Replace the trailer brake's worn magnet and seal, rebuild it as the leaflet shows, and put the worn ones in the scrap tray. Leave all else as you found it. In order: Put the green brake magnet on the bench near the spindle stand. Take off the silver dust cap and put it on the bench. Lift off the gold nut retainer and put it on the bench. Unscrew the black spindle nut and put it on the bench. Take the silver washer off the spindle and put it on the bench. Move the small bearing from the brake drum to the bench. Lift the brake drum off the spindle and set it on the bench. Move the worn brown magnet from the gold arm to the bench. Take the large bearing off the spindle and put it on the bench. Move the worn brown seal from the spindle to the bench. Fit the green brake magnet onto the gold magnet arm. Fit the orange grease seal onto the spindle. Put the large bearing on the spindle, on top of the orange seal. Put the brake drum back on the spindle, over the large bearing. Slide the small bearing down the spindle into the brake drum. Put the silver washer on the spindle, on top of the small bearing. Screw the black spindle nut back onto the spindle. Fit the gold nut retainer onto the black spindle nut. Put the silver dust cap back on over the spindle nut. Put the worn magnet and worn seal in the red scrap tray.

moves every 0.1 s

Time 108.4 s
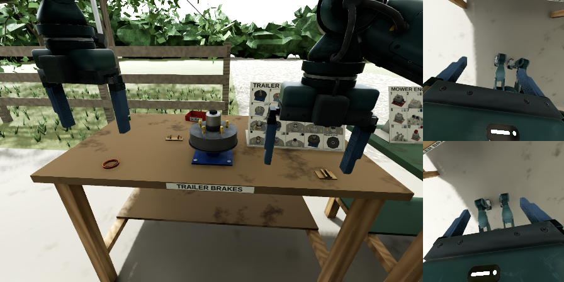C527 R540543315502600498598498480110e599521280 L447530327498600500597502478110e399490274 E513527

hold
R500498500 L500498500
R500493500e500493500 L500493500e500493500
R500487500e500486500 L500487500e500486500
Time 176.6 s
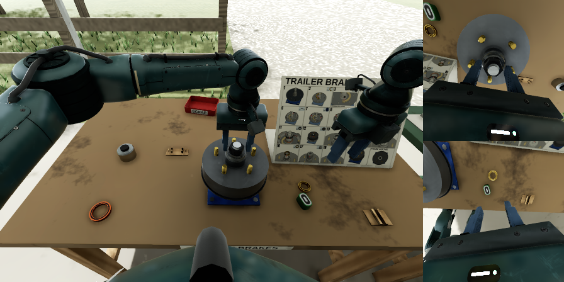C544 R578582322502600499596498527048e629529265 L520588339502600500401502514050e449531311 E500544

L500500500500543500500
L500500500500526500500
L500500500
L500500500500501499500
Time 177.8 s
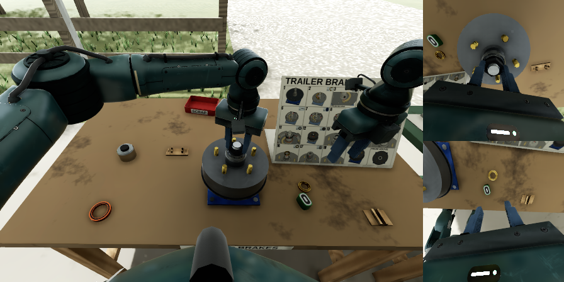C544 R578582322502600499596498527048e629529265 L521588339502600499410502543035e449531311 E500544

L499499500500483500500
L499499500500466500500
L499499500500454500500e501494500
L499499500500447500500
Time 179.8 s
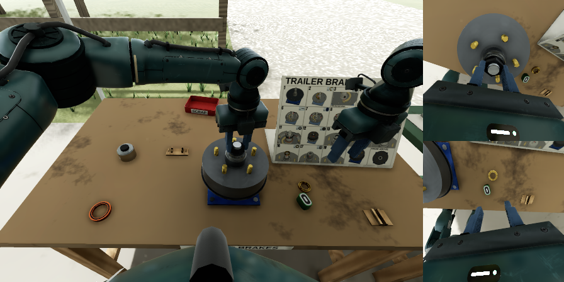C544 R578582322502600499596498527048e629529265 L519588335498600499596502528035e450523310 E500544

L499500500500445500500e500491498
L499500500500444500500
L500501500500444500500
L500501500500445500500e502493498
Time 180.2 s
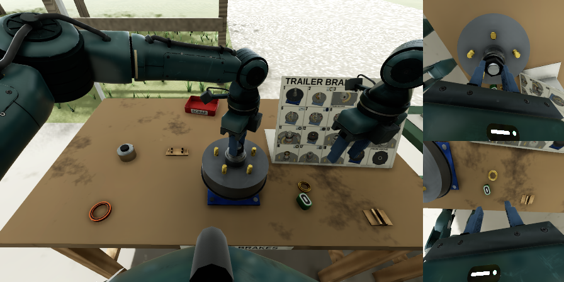C544 R578582322502600499596498527048e629529266 L521588335499600498544502590035e451520310 E500544

L500501501500449500500
L500501501500457500500
L500501501500474500500
hold
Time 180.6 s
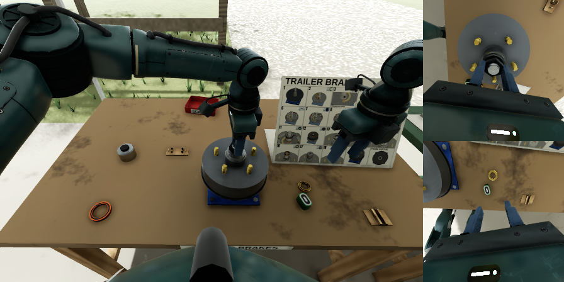C544 R578582322502600499596498527048e629529266 L522588336500600498494502600035e452518309 E500544

hold
L500501501500500500500
hold
L500501501500500500515
L500501501500501500500
L500501500500505500500
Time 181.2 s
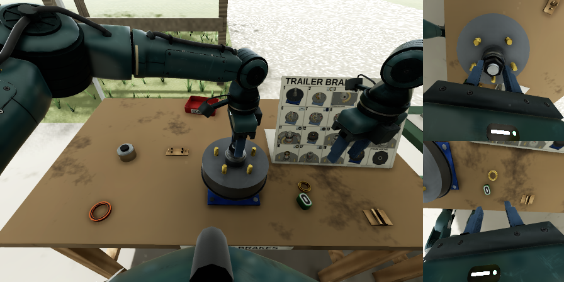C544 R578582322502600499596498527048e629529265 L522588337500600498494502600047e452518309 E500544

L500499499500519500500e500499500
L500499499500535500500
L500500500500546500500
L500501500500552500500e498508502
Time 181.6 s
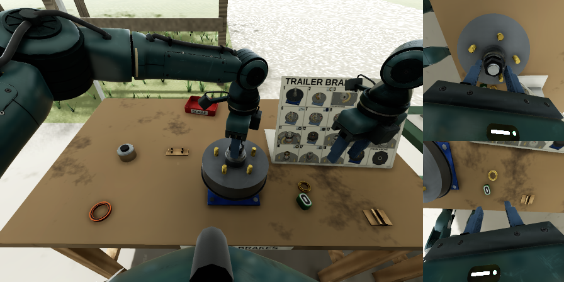C544 R578582322502600499596498527048e629529266 L521588336499600498530502595050e451520309 E500544

L500500501500555500500
L500499500500556500500e498505501
L500500500500556500500
L501500500500556500500
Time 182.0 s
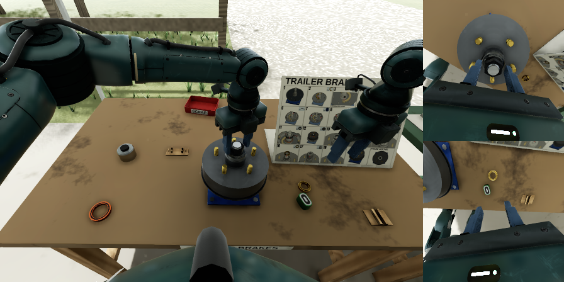C544 R578582322502600499596498527048e629529265 L519588335498600499594502533050e450522310 E500544

L500500500500555500500e499505501
L499500500500555500500
L499500499500556500500
L500500499500556500500e499504501
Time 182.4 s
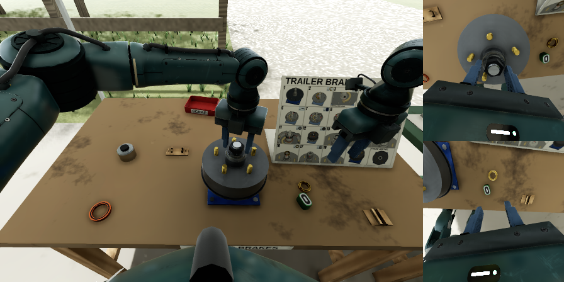C544 R578582322502600499596498527048e629529265 L517588335499600501588502453050e449525310 E500544

L500500500500555500500
L500500500500555500500
L500500500500556500500e499503500
L500500500500556500500
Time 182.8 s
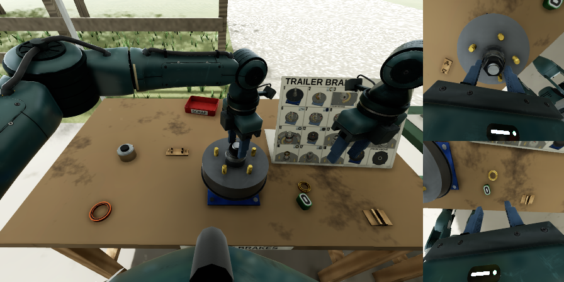C544 R578582322502600499596498527048e629529265 L517588337500600501525501403050e449527311 E500544

L500500500500556500500
L500500500500555500500e499502500
L500500500500555500500
L501500500501556500500
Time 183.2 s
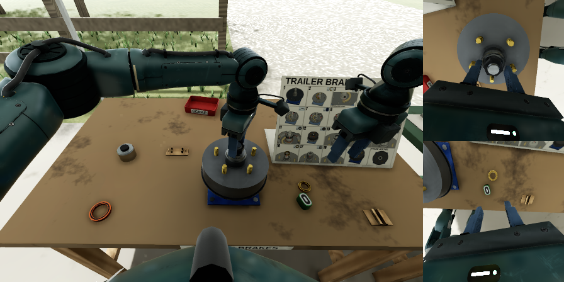C544 R578582322502600499596498527048e629529265 L518588339501600501445501416050e449528311 E500544

L501500500500556500500e500503500
L500500500500556500500
L500500500500556500500
L499500500500555500500e498503500
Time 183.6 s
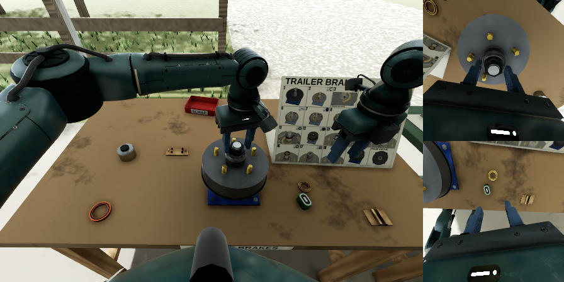C544 R578582322502600499596498527048e629529266 L520588339502600500401502485050e449530311 E500544

L499500501500550500500
L499500500500543500500
L500501500500526499500
hold
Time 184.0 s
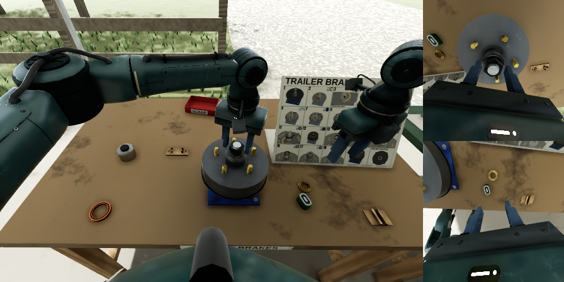C544 R578582322502600499596498527048e629529265 L521588339502600499410502544050e448531311 E500544

L500500500500501500500
hold
hold
hold
L501500500500499500475
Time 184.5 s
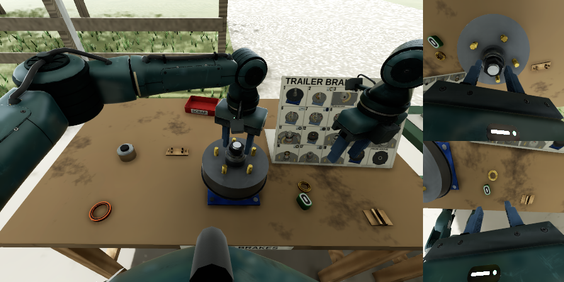C544 R578582322502600499596498527048e629529265 L521588339502600499411502545050e448531311 E500544

L502500500500498500500
hold
L500500500500497500500e501497500
L501500500500483500500e502496500
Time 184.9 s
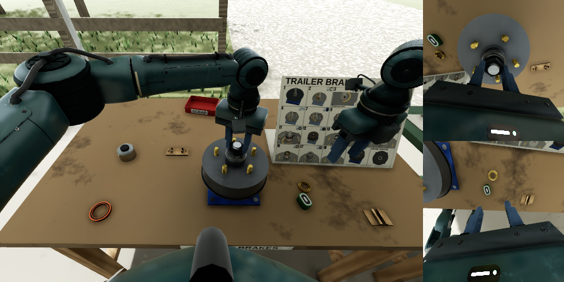C544 R578582322502600499596498527048e629529265 L521588339502600499410502543035e449531311 E500544

L501500500500466500500
L501499499500454500500
L501499499500447500500e502496500
L501499499500445500500
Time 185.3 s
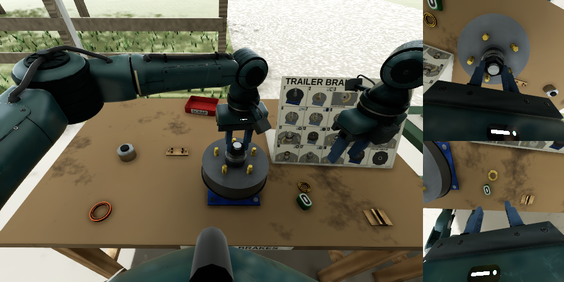C544 R578582322502600499596498527048e629529265 L520588339502600500402502480035e449530311 E500544

L501499500500444500500e503495500
L501499499500444500500
L501500499500444500500
L501500499500444500500e503495500
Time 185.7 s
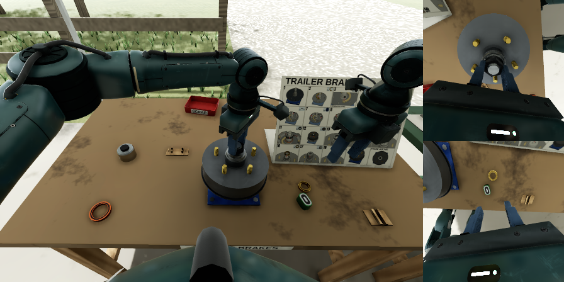C544 R578582322502600499596498527048e629529265 L518588339501600502449502414035e449529311 E500544

L501500500500444500500
L501500499500445500500
L501500499500445500500e500495499
L501499499499444500500
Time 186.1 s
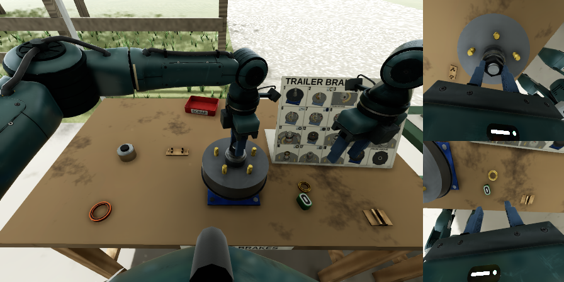C544 R578582322502600499596498527048e629529265 L517588337500600502518502402035e449527311 E500544

L501499499499444500500e502494499
L501499499500444500500
L501499499500445500500
L501499500499445500500e503494499
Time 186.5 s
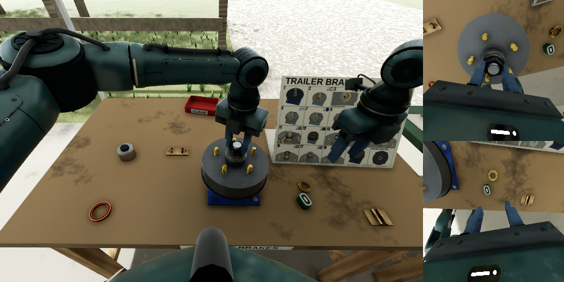C544 R578582322502600499596498527048e629529265 L517588335498600501590502457035e450525310 E500544

L501499500500444500500
L501499500500444500500
L500499500500444500500e502494499
L500499500500444500500
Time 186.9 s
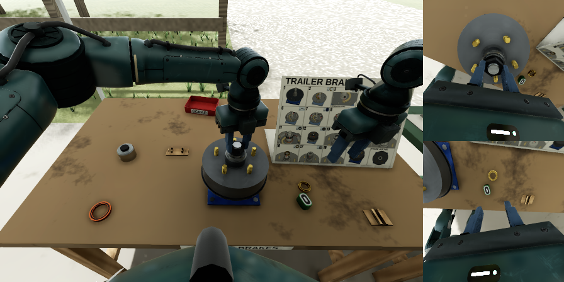C544 R578582322502600499596498527048e629529265 L519588334498600499593502538035e451522310 E500544

L500499500500444500500e501492498
L500499500500444500500
L500499500500445500500
L500499500500449500500e502492498
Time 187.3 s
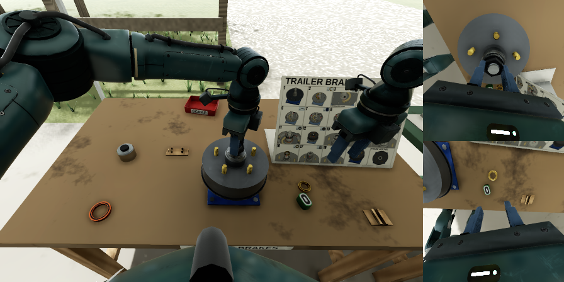C544 R578582322502600499596498527048e629529265 L521588335499600498535502594035e451519309 E500544

L500499500500457500500
L500499500500474500500
hold
hold
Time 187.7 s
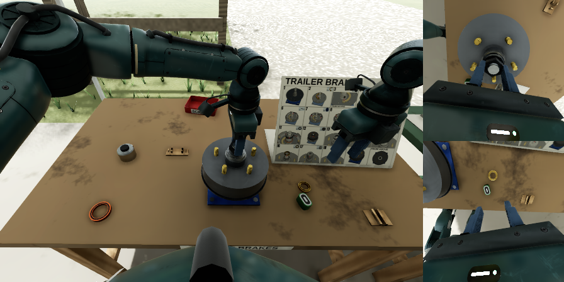C544 R578582322502600499596498527048e629529265 L522588336500600498494502600035e452518309 E500544

hold
L500500500500501500515
L500500500500505500500
L500500499500519500500
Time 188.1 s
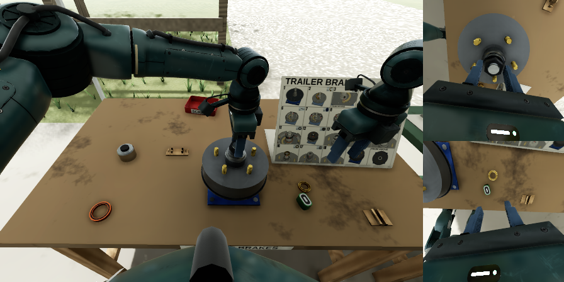C544 R578582322502600499596498527048e629529266 L522588336500600498501502600050e452518309 E500544

L500500499500534500500e498504501
L500500500500546500500
L500500500500552500500e498505501
L500501500500555500500
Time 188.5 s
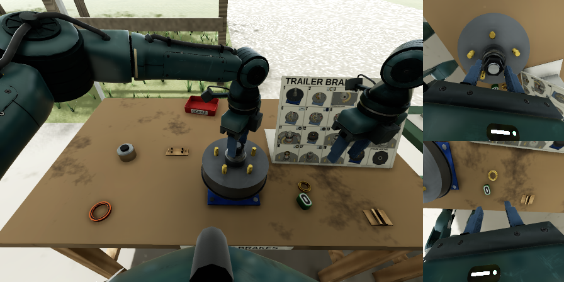C544 R578582322502600499596498527048e629529265 L521587335499600499565502576050e451520309 E500544

L500501500500556500500
L500500500500555500500e498505501
L500500501500555500500
L500500500500556500500
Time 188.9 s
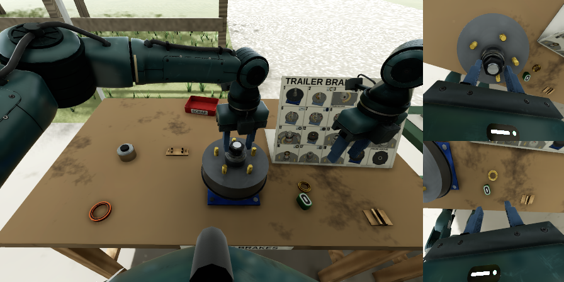C544 R578582322502600499596498527048e629529266 L519588335498600500600502503050e450523310 E500544

L499500500500556500500e497506501
L499500500500556500500
L501500500500556500500e501505501
L500500500500555500500
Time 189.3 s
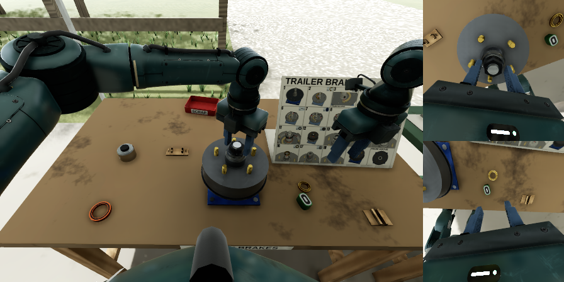C544 R578582322502600499596498527048e629529265 L517588336499600501569501428050e449526311 E500544

L500500500500555500500e499502500
L500500500500556500500
L500499500500556500500
L500500499500555500500e498503500
